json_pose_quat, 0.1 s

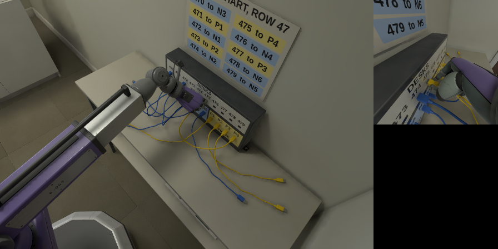R 817 150 162, 58 17 -80, 28 -96 1, 0, tips 17 39 121, 16 63 122, 7 33 70, -8 29 64, -17 31 56. Base. Camera 419 -312 873, 33 46 -82, 85 -52 5
{"arm": {"position": [0.817, 0.150, 0.162], "rotation": [0.042, -0.938, -0.136, -0.316], "gripper": 0.000, "thumb": [0.017, 0.039, 0.121], "index": [0.016, 0.063, 0.122], "middle": [0.007, 0.033, 0.070], "ring": [-0.008, 0.029, 0.064], "little": [-0.017, 0.031, 0.056]}, "base": [0.000, 0.000, 0.000]}

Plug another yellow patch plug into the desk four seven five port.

{"arm": {"position": [0.826, 0.156, 0.161], "rotation": [0.043, -0.937, -0.141, -0.316], "thumb": [0.022, 0.068, 0.105], "index": [0.022, 0.029, 0.108], "middle": [0.007, 0.032, 0.069], "ring": [-0.008, 0.029, 0.062], "little": [-0.016, 0.031, 0.057]}}
